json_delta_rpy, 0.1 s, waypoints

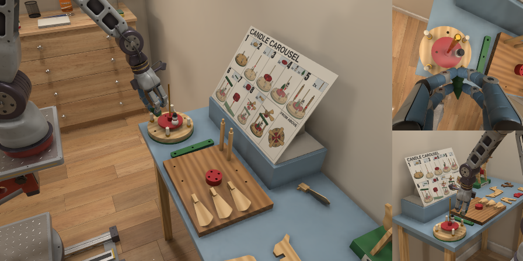R 738 -91 143, 24 -11 -96, 30 -93 19, 0, tips 18 -7 144, 18 5 143, -18 14 146, -18 -14 146. Base. Camera 508 -951 727, 32 72 -62, 91 -41 0

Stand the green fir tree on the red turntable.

{"arm": {"position": {"x": -22.5, "y": 84.3, "z": 22.5}, "rotation": {"roll": -2.4, "pitch": 31.9, "yaw": 20.1}, "thumb": {"thumb_x": 0.0, "thumb_y": 4.2, "thumb_z": -2.0}, "index": {"index_x": 0.0, "index_y": -7.0, "index_z": -3.2}, "middle": {"middle_x": 0.0, "middle_y": -15.9, "middle_z": -6.9}, "ring": {"ring_x": 0.0, "ring_y": 15.9, "ring_z": -6.9}}}
